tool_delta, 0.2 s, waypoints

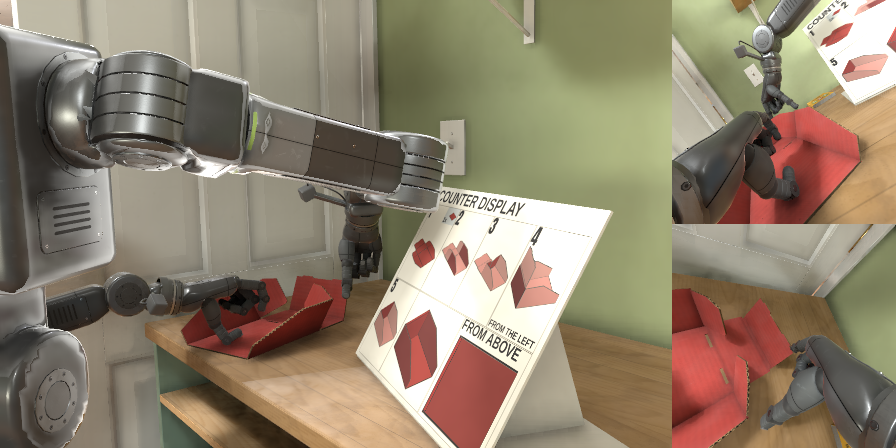R 13 276 1203, -14 98 -14, 5 14 99, 74, tips 15 -12 123, 14 111 121, 6 44 74, -10 40 66, -22 39 59. L -153 311 1109, 62 75 23, -66 66 -36, 28, tips 16 -17 106, 16 -77 108, 6 -44 74, -10 -40 66, -21 -40 59. Base. Camera 1202, 0 13 99, 100 3 0

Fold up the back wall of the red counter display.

R531455480492498496495t500500500i502490504m500500500r500500500l500500499 L499505506501500500502t500502499i500500499m500500500r500500499l500500499 B500500500
